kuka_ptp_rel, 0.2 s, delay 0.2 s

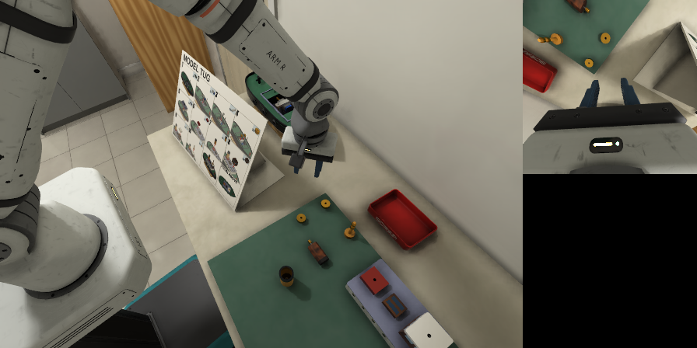R joints 14 41 104 0 35 -50, 578 -127 146, 0 0 -100, -59 81 0, 40. Torso joints 604. Base. Camera 307 -386 675, 28 50 -82, 79 -60 -10

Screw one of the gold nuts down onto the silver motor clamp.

PTP_REL {A1 1.91, A2 3.34, A3 1.36, A4 -0.33, A5 -4.51, A6 -4.00}
